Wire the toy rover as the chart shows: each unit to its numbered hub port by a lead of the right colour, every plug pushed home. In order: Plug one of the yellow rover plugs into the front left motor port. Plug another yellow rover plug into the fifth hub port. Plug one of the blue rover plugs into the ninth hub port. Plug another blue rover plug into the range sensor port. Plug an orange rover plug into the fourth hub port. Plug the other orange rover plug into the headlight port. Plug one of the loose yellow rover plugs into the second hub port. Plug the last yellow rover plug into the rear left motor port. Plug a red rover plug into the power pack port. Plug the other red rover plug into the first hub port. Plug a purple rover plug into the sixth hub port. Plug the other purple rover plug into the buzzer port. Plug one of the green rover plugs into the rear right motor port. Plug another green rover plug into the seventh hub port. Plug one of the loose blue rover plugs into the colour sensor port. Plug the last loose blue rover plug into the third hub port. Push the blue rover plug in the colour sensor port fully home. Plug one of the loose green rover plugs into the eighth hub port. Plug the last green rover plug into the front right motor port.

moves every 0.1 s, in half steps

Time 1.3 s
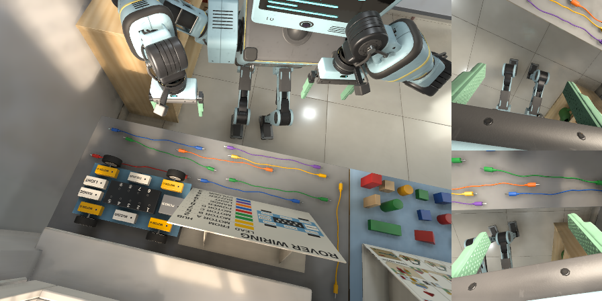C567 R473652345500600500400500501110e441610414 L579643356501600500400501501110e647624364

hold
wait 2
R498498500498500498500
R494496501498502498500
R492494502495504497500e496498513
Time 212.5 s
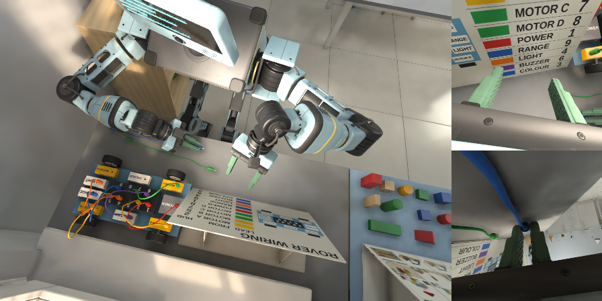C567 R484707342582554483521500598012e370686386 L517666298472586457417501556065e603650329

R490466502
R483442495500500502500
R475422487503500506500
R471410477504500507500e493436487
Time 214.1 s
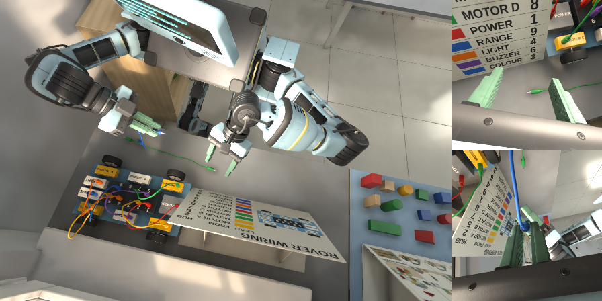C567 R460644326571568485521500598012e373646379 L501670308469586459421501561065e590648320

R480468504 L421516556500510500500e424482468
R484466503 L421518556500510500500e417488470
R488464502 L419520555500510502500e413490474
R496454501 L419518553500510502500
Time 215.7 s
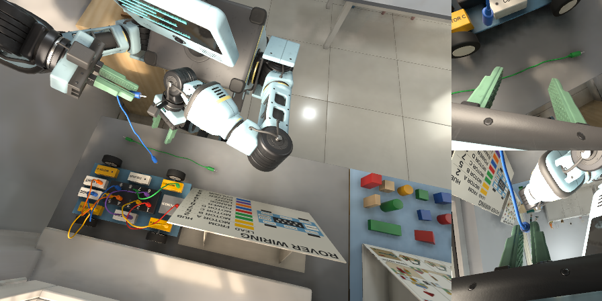C567 R457603326582555483521500598012e382630378 L453681341461586466435501576065e535643313

hold
hold
hold
hold
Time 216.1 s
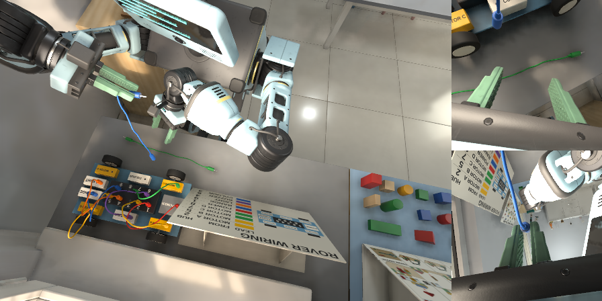C567 R457603326582555483521500598012e382630378 L453681341461586466435501576065e535643313

hold
hold
hold
hold
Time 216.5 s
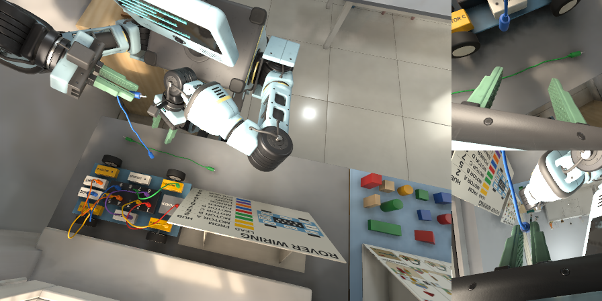C567 R457603326582555483521500598012e382630378 L453681341461586466435501576065e535643313

hold
hold
hold
hold
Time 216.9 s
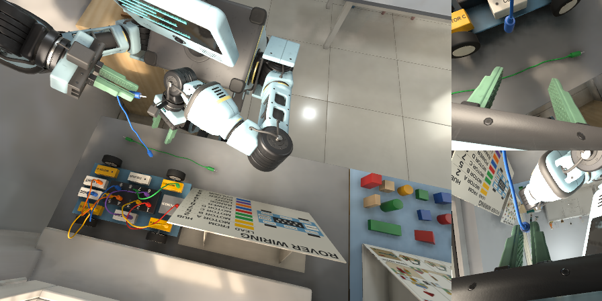C567 R457603326582555483521500598012e382630378 L453681341461586466435501576065e535643313

hold
hold
hold
hold
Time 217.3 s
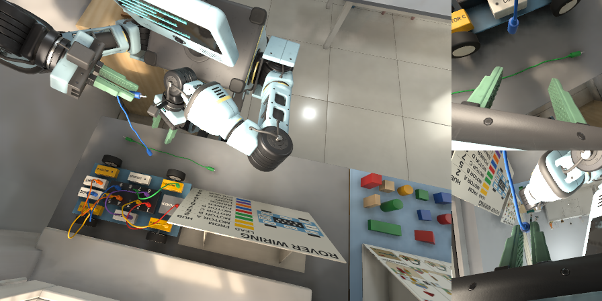C567 R457603326582555483521500598012e382630378 L453681341461586466435501576065e535643313

hold
hold
hold
hold
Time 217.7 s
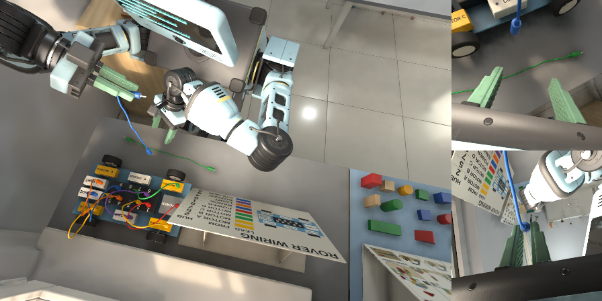C567 R457603326582555483521500598012e382630378 L453681341461586466435501576065e535643313

hold
hold
hold
hold
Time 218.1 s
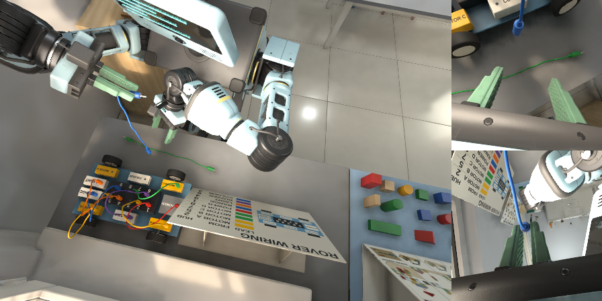C567 R457603326582555483521500598012e382630378 L453681341461586466435501576065e535643313

hold
hold
hold
hold
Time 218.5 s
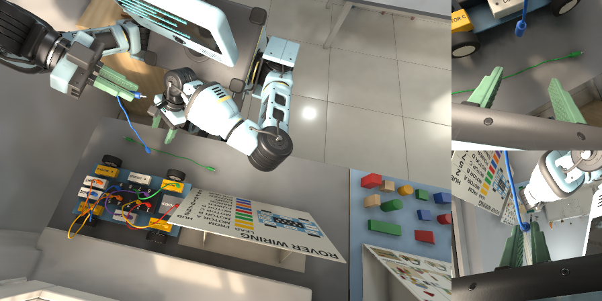C567 R457603326582555483521500598012e382630378 L453681341461586466435501576065e535643313

hold
hold
hold
hold
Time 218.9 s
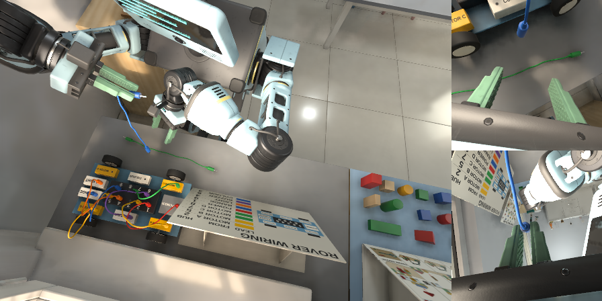C567 R457603326582555483521500598012e382630378 L453681341461586466435501576065e535643313

hold
hold
hold
hold
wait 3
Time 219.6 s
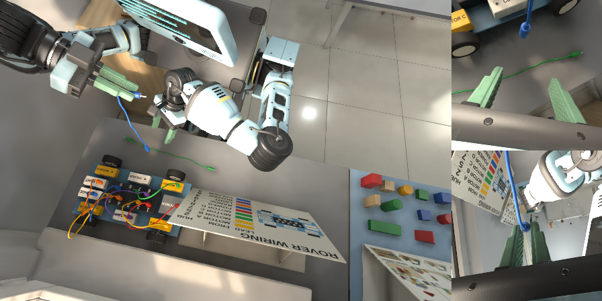C567 R457603326582555483521500598012e382630378 L453681341461586466435501576065e535643313

L495500485498500498471
L490498469495500497500
L479498455495500497500
L468498449493500497500
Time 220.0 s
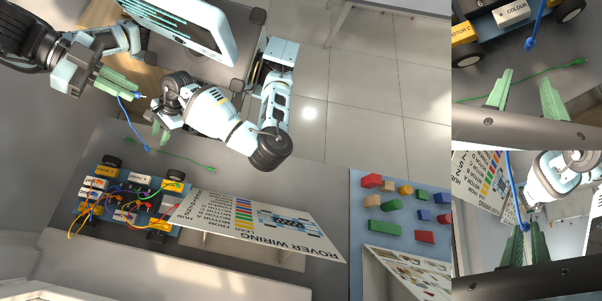C567 R457603326582555483521500598012e382630378 L450680335463586464435504576036e535643313

L465500456
L467498468
L476498480
L488500490e494494503
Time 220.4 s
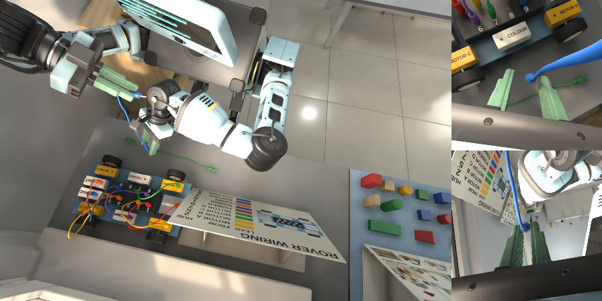C567 R457603326582555483521500598012e382630378 L444680327464585462435506576036e532644313

L495500497
hold
hold
L500500500500500500464
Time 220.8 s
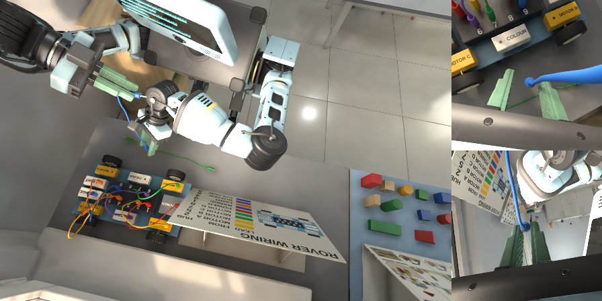C567 R457603326582555483521500598012e381630378 L443680327464585462435506576036e532643314

hold
hold
hold
hold
hold
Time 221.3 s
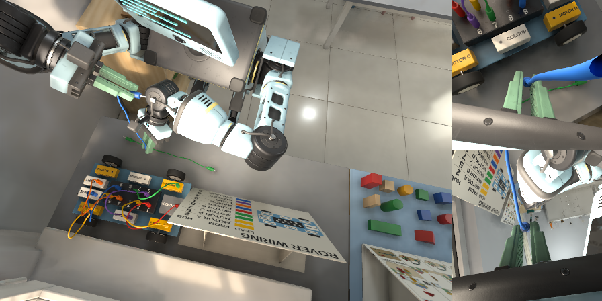C567 R457603326582555483521500598012e381630378 L443680326464585462435506576012e532643314

R483490505496496503500 L499482496500494500500
R462480512493492507500 L496462491500488500500
R437470521491486514500 L493438483500482500500
R420464528488482521500 L491420477500478502500
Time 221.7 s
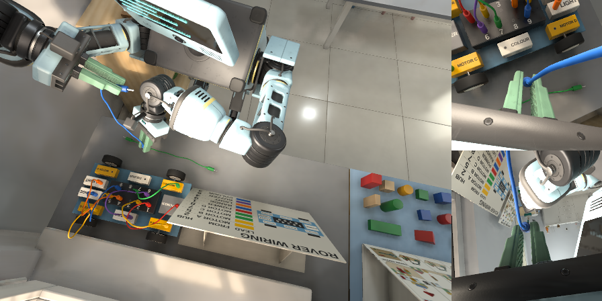C567 R449599328580558485515505599012e382627379 L442672324467585459429506570012e530639315

R416468539486482521500 L493412475500476502500
R417478547484482522500e490470533 L493412475500474502500e483446526
R418492549484482523500e484480534 L491414473501474504500e481448528
R423508546486482523500e481492530 L488422468501474504500e475456527
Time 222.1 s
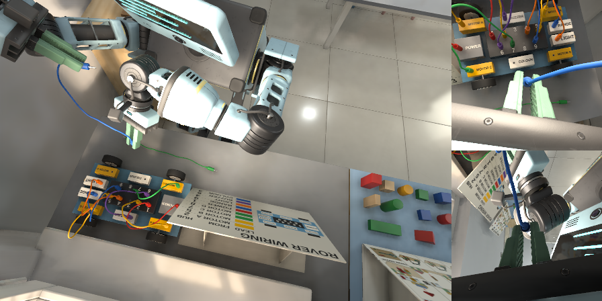C567 R431594338571569488499518598012e380620386 L441653319473585455417504555012e526628321

R432524526486480521500e478496531 L480448449500474502500e470472526
R438538504486480521500e476492535 L473474434500474502500
R448550484486482521500e481496526 L471498426500474502500
R457556470486482521500e490504510 L472514428501476504500
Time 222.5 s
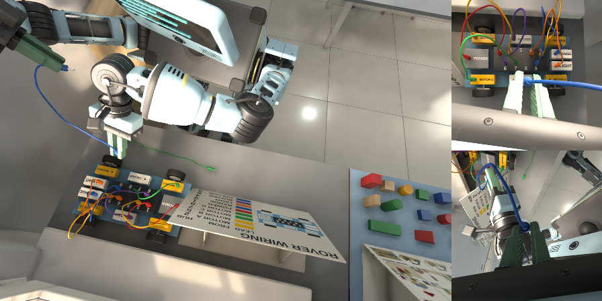C567 R417602340561578489482528594012e375620392 L436646305482585451407502538012e518624326

R464560460486482521500e495506497 L479540445500484502500
R465558458486482521500e496512493 L487556464498490502500
R465556458484482522500e497514486 L491566475
R465556458484482522500e496520489 L494568479
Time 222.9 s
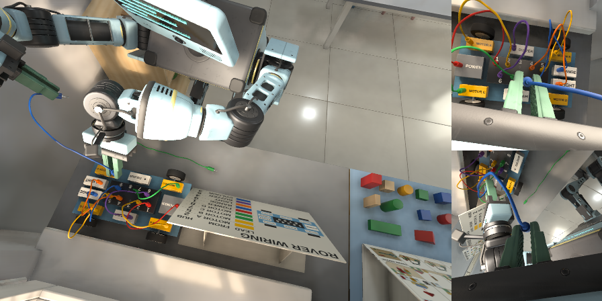C567 R409615331550586488464534587012e374622391 L432657296485585450404501529012e515630324

R465560458486482521500e494522491 L494568481
R466566460486482521500 L494568481
R471574467486482521500 L494568481
R477580478484482522500 L495566483
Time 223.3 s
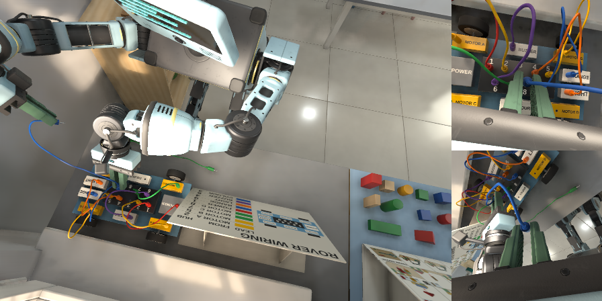C567 R402630322537591484446535577012e371629389 L431672292485585450404500529012e515639321

R482580489484482522500 L495558485
R485574497486482521500 L497548484
R491564498486482521500e474526525 L501536484
R495554497487482519500 L505528483
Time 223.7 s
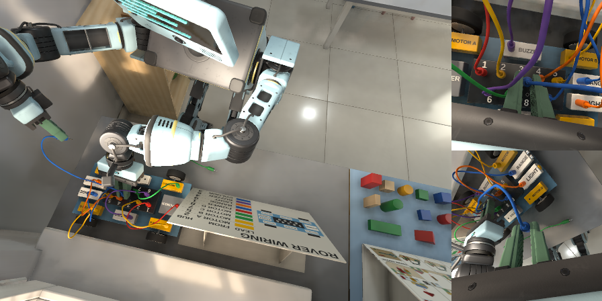C567 R398646320525594477431533564012e365637394 L430683288485585450404501529012e515645319

R497538496491488514500 L506518487
R499524496494492509500 L505512493
R500510498 L502506498
hold
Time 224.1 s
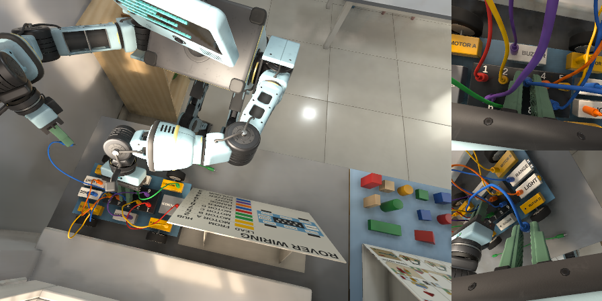C567 R398652319519595474424531557012e363640395 L431686286485585450404500529012e516647318

hold
hold
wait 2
L500504500
L500510500
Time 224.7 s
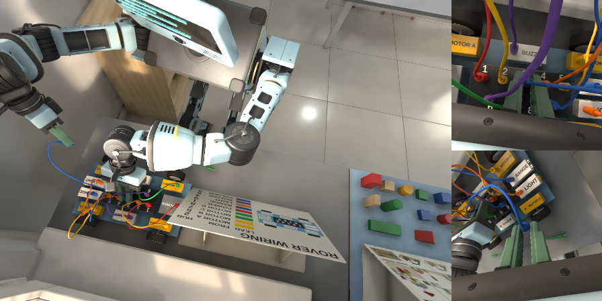C567 R398652319519595474424531557012e363640395 L431686286485585450404500529012e516647318

L500514500e500498500
L500514500
L500516502
L502524502
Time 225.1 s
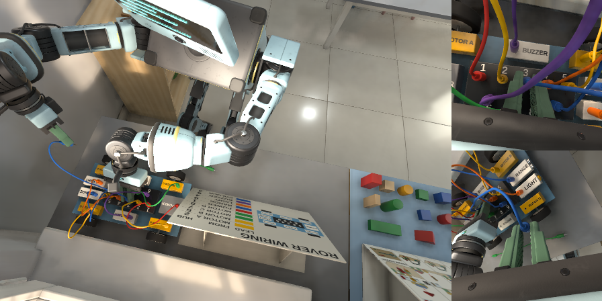C567 R398652319519595474424531557012e363639395 L431689286485585449404500529012e517647318

R500502500 L500528500
L500528500
L500526500
hold
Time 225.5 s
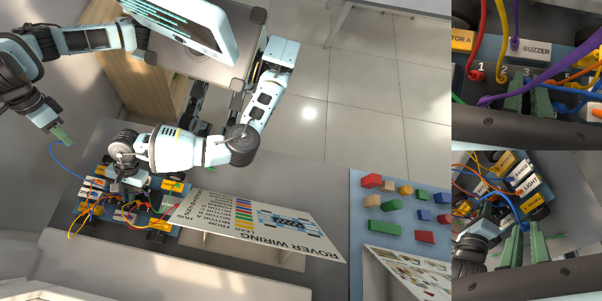C567 R398652320519595474424531557012e363640395 L431691286485584449404500529012e517649318

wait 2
L500512500
L500504498504500497514
L500504500504500497507
hold
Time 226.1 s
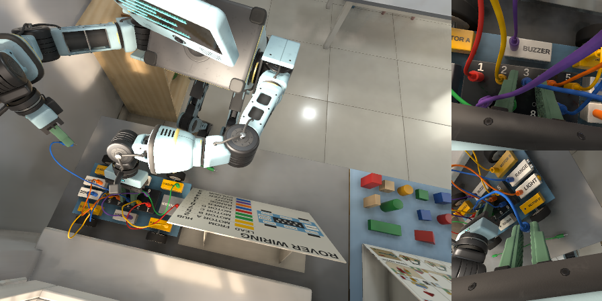C567 R398653319519595474424531557012e363640395 L431692286486585450404501529026e516649318

hold
L500498500
L500490502
L504476507
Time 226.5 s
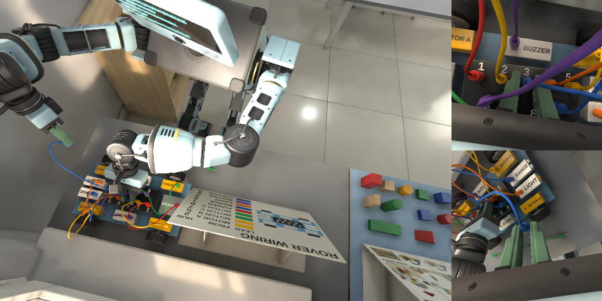C567 R398652319519595474424531557012e363640395 L431692286486586450404501529019e516649318

L508456519
L509436527
L509420535e508452509
L510412539e505446513
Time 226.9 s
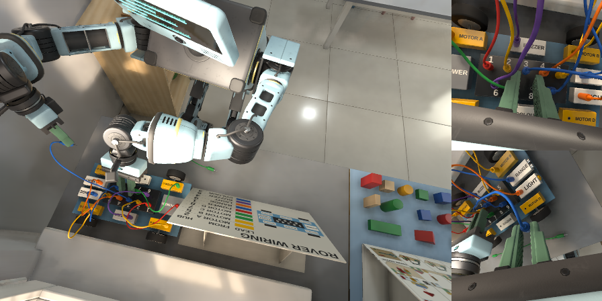C567 R398652319519595474424531557012e363640395 L433678292485585450404501529019e518642319

R510502498496498503500 L512410540e505446515
R524506495495494507500 L517414535500500500540
R545514491491488514500 L536434526500500500540
R565520487487484519500 L558460515500500500538
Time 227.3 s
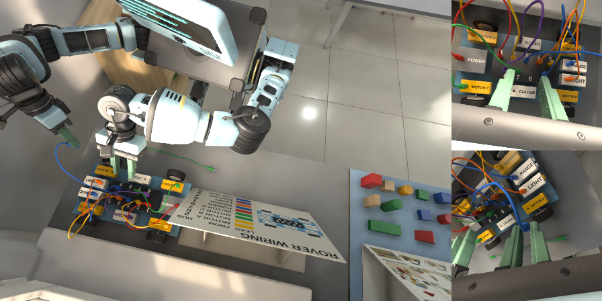C567 R401653319516595472421530554012e364640394 L436661299485585450404501529034e521632321

R577522485486480521500 L580484505
R580520484484478522500 L595500498
R582520484482478522500e526488468 L601510494e599510474
R582520482482480524500 L603512494e602508482
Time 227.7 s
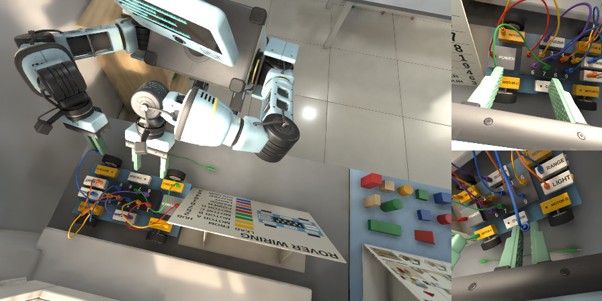C567 R418658315506592462410521537012e369638387 L455658300485585450404500529065e539632315

R580518482484480523500 L603510494e600510489
R578520483484480522500 L603510494
R566528483484480522500 L603510496
R549542480485482519500 L599510497
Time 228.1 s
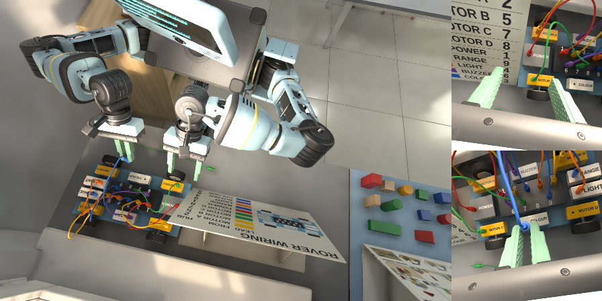C567 R437664311496586449402506519012e377636379 L480661299485585449404500529065e562636314

R526558479490488512500 L583508496
R508572478495494507500 L562506496
R499572484e496532493 L534504497e538504509
R498564492e493528497 L514500497
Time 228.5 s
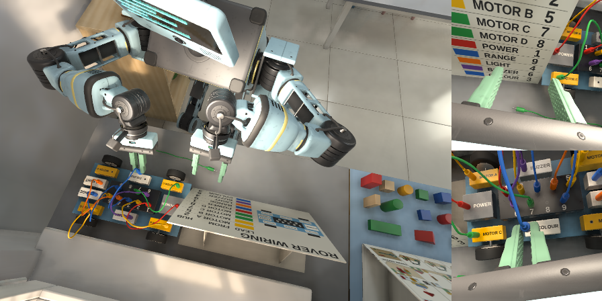C567 R441678307493583445401500513012e378643375 L494662299485585450404500529065e576639316

R497544496e494522499
R500526498e496516499
R500512500e498504500
hold
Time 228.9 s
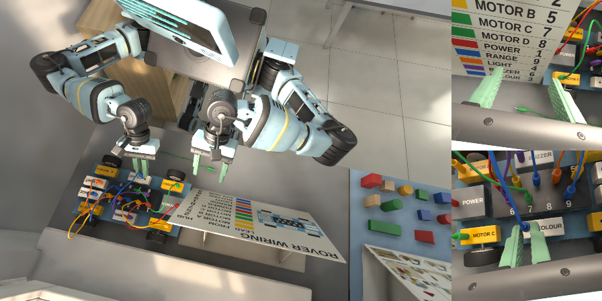C567 R441685306493583445401500513012e378646375 L495662299485585450404501529065e576639316

hold
hold
R499510496
R499516494
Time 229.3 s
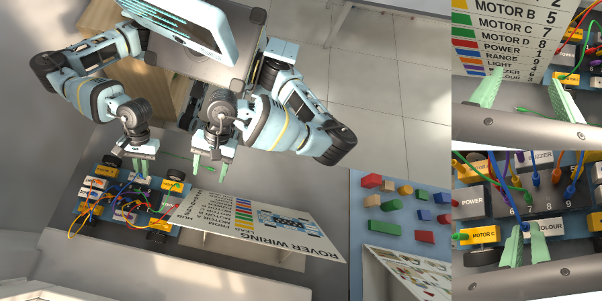C567 R441686306493583445401500513012e378646375 L495662299485585450404501529065e576638316

R499518496
R500516500
R500520502
R500530502
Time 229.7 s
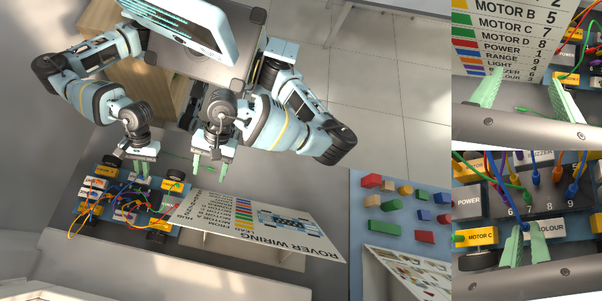C567 R441688306493582443401500513012e377648374 L495662299485585450404501529065e576638316

R500540500
R500548500
R500546500
hold
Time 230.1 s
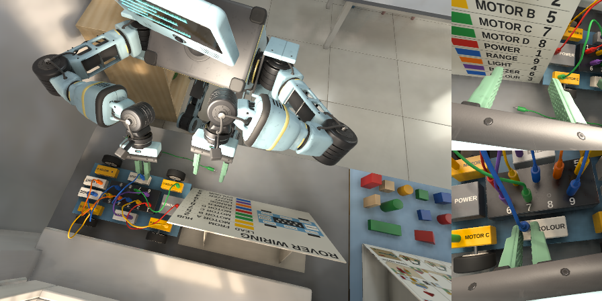C567 R441690306493581442401500513013e377650374 L495662299485585450404501529065e576638316

hold
hold
R498520500
R498512500
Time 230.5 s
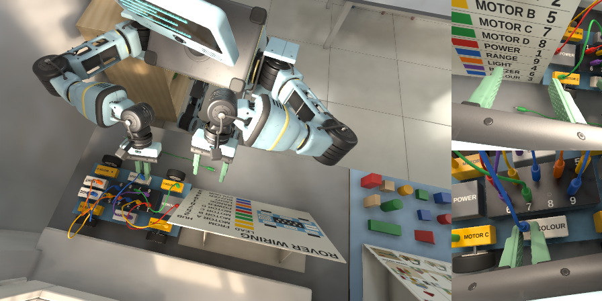C567 R441691306493582443401501513012e377650374 L495662299485585450404501529065e576638316

R500504500
R500498500
R500496500506500499500
R500496502506500499500
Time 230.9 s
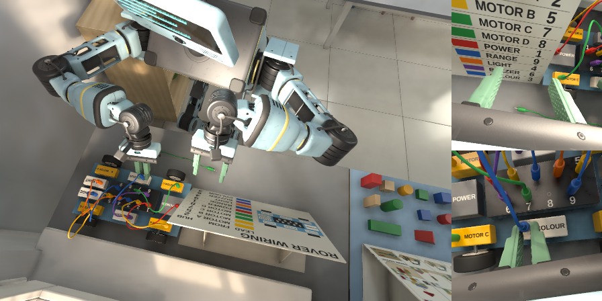C567 R441690306493584446401501513012e378650374 L495662299485585450404501529065e576638316

R500496502506498501500
R500498502508498500500
hold
R500500500
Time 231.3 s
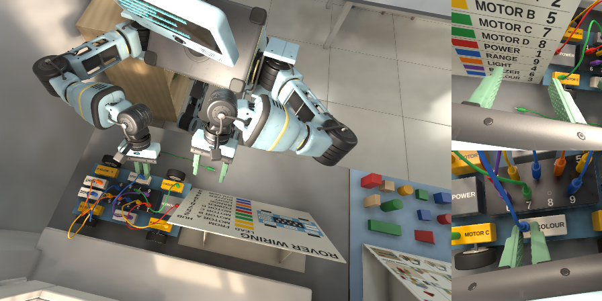C567 R441690306494586450401500512012e378649373 L495662299485585450404501529065e576638316

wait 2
R500504500
R500508500
R500510500
R500510500
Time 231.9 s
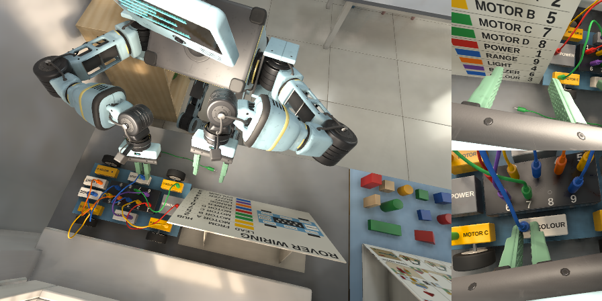C567 R441691306494586450401500512012e378650373 L495662299485585450404501529065e576638316

R500510500
R500510498e500500500
Re502496500
hold
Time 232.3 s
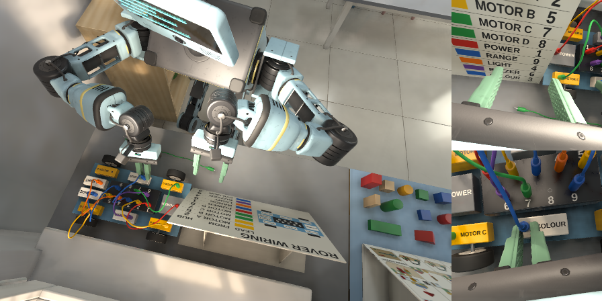C567 R441692306494586450401500512012e378650373 L495662299485585450404501529065e576638316

hold
L500502500
R500502498500500500515
R500502498500500500504
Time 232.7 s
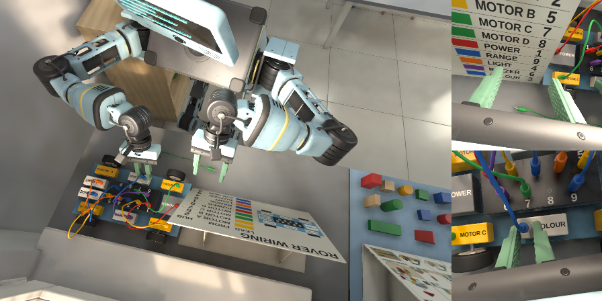C567 R441692306494586450401500512025e378650373 L495662299485585450404501529065e576638316

hold
R502496500
R500490498
R500486498
